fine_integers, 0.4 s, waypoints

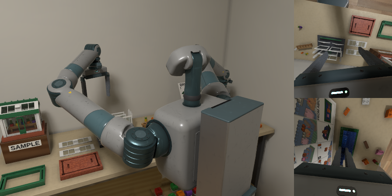R 401 -742 895, 0 1 -100, -96 29 0, 14. L 668 81 1123, 0 0 -100, 0 100 0, 128. Base. Camera -455 619 1561, 73 -59 -35, -63 -77 -2
40058,-74166,89495,-18698,25222,115,1448,66764,8149,112335,-13,-31408,-36,12800,0,0,0

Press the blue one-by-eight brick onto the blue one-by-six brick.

39972,-74495,88234,-18723,25241,48,0,66805,8240,112305,19,-31407,-13,12800,-15,-25,-8
